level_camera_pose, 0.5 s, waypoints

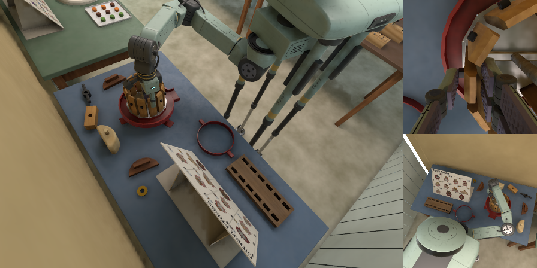R -127 664 525, 0 100 2, -49 -1 87, 25. Base. Camera 840, 10 86 50, 99 -12 0
R468666381500600502451499587025 B500500500

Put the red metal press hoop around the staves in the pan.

R468638381500600500451500587025
